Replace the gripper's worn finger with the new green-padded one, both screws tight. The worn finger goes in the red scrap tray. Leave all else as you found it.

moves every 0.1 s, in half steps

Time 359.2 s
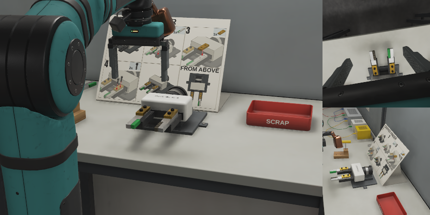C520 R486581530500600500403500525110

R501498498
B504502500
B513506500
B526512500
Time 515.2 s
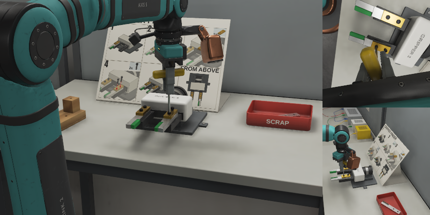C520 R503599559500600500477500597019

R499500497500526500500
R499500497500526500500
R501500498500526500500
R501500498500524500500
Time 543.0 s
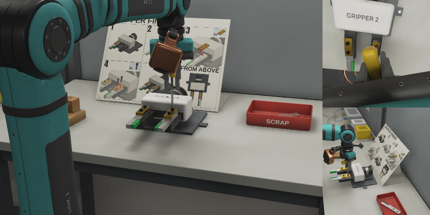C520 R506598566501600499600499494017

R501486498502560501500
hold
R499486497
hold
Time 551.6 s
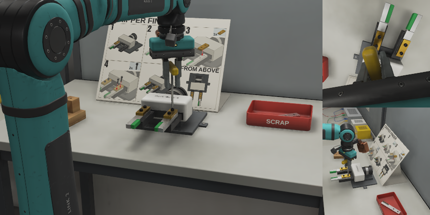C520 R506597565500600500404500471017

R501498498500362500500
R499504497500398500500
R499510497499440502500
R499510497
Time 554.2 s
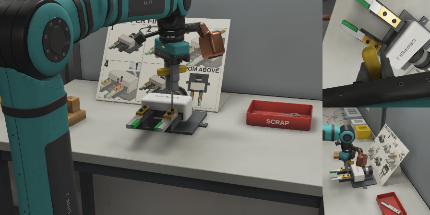C520 R506599565500600500457500590017

R499500497500532500500
R499500497500526500500
R499500497500526500500
R498500499500524500500
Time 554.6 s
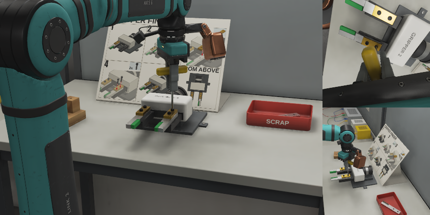C520 R506599565500600500471500596018

R498500499500524500500
R498500499500524500500
R498500499500524500500
R498500499498524499500
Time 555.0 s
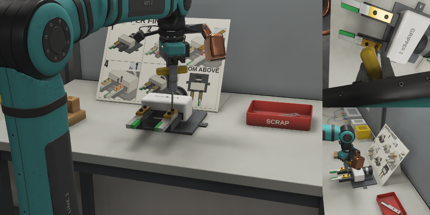C520 R506599565500600500481500598019

R498500499498524499500
R498500499500526500500
R498500499500526500500
R498500499501526498500
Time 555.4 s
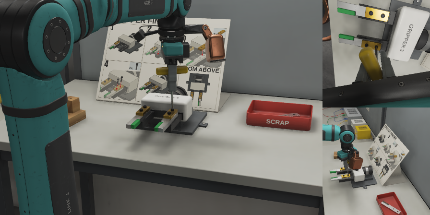C520 R506599565499600500493500600020

R498500499501524498500
R498500499500524500500
R498498499500524500500
R498498499500526500500
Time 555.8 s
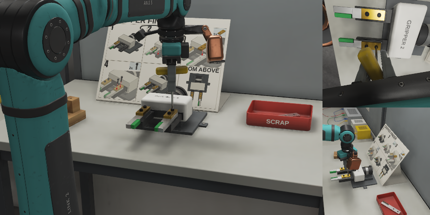C520 R506599565500600500503500600021

R498498499500526500500
R498498499500526500500
R498498499500526500500
R498498499498526499500
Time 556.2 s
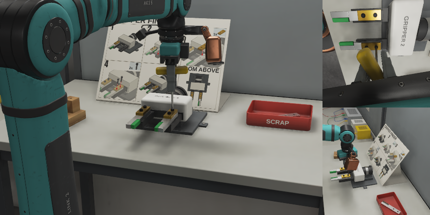C520 R506599565500600500515500599022

R498498499498526499500
R498498499500524500500
R499498497500500500500
hold
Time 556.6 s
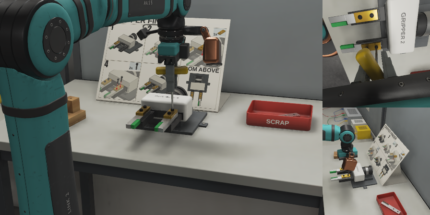C520 R506599565500600500524500597022

hold
hold
hold
R498496499500480500500
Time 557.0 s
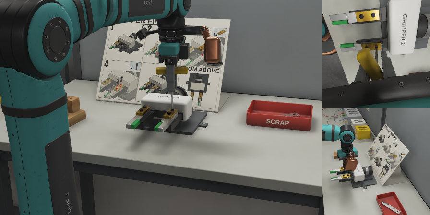C520 R506599565500600500520500598022

R498496499501460498500
R498496499501444498500
R499494497501442498500
R501484498500456500500
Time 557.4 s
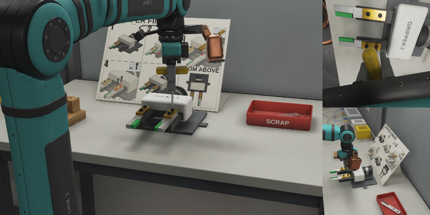C520 R505599566500600500495500600017

R501474498
R501476498
R499484497
hold
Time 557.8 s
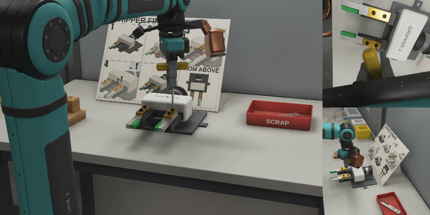C520 R506596565500600500484500599017

hold
hold
R494476500
R484458505500496500500
R453452521500484500500
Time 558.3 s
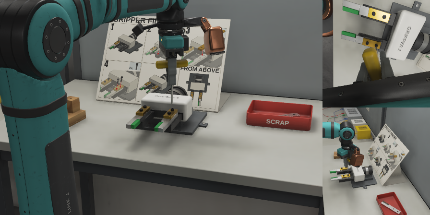C520 R505593566500600500484500599017

R418462539500470500500
R384480555500458500500
R364494564500452500500
R355502567501448503500
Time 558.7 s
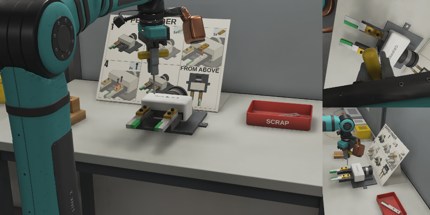C520 R491589573501600499466501594017

R350506569501448503500
R350508569501448503500
R348508569501448503500
R349508571501448503500
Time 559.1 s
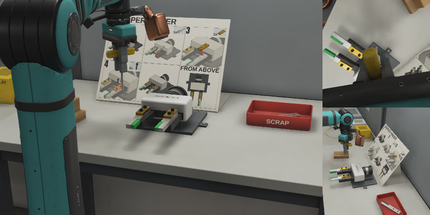C520 R468590583501600500442501581017

R349506571501448503500
R349506571501448503500
R350510569499448502500
R362520563499452502500
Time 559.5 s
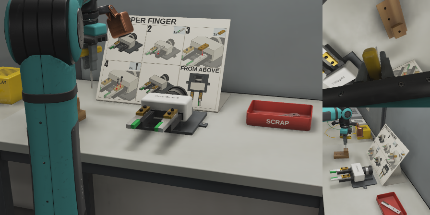C520 R445592595501600500421501562017

R384532553501460503500
R421542536501474503500
R457546518
R484534505
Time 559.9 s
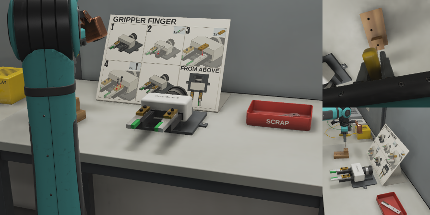C520 R430597601500600500412500547017

hold
R501506498500498500500
hold
hold
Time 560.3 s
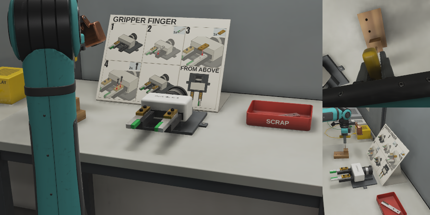C520 R429600602500600500411500546017

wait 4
R503496497
hold
hold
R503500499
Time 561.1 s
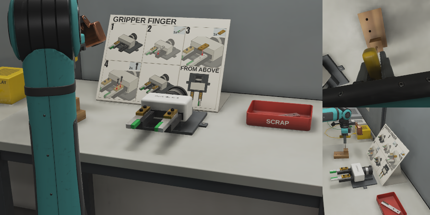C520 R430600602500600500411500546017

R504504501
R504508501
R504508499
R503508499
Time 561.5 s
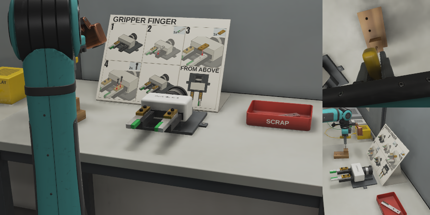C520 R430602602500600500411500546017

R503508499502502501500
hold
hold
R501500496500500500500
R501498496
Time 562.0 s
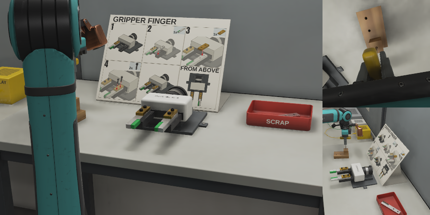C520 R430603602500600500412500547017

hold
hold
R501520498
R501540498
R501552498
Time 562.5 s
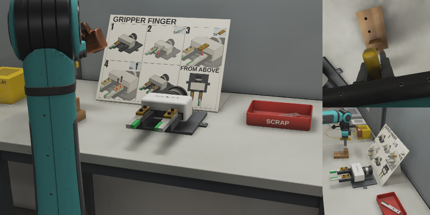C520 R430607602500600500412500547017

R501546498
R501528496
hold
hold
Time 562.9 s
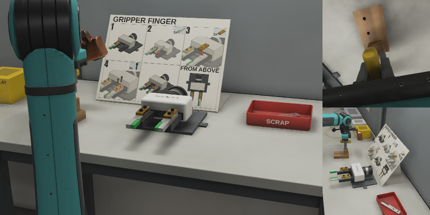C520 R430612602500600500412500547017

hold
hold
R501498498500500500528
hold
hold
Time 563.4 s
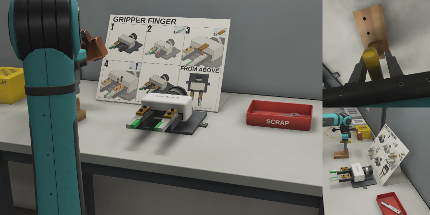C520 R430612602500600500412500547045

hold
hold
hold
R503488499
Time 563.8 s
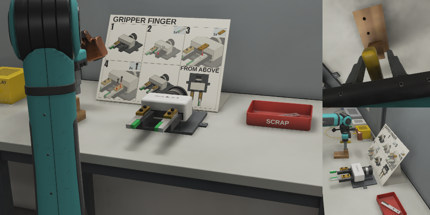C520 R430612602500600500412500547045

R503468499
R501442498
R501416496
R502400492503500499500
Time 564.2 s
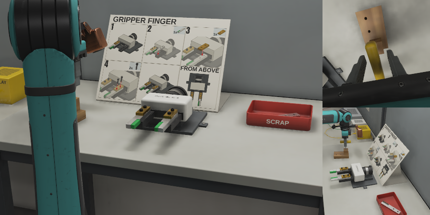C520 R430605602500600500412500547045

R505396485508500496500
R510404470523500486505
R515416452548498475500
R521428435569498463508
